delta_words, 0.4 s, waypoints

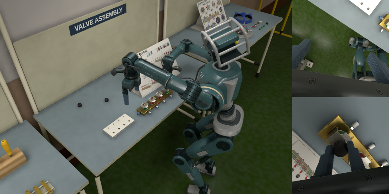R 146 1138 1419, 0 100 0, 35 0 -94, 27. L -71 850 983, 0 100 0, 39 0 92, 110. Base. Camera 2039, 0 66 75, 100 0 0

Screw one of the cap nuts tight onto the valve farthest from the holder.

R left 2 down 3 ccw 25 close 7 L left 1 B500500500
